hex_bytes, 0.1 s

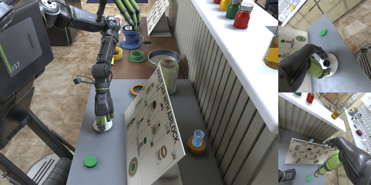R -61 241 604, 0 100 0, 95 0 -31, 96, tips 15 -12 123, 21 106 124, 4 106 125, -13 107 122, -28 104 102. L -162 715 652, 0 100 0, -12 0 99, 38, tips 15 -21 124, 24 -73 125, 6 -74 125, -9 -40 66, -21 -39 59. Base. Camera 1540, 0 64 77, 100 0 0

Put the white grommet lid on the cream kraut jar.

800800800800800800000800800800800800800800800800800800800800800800800800800800800800ABA7FF7C17FE8008407FE8008417FE800800800800800800800800800
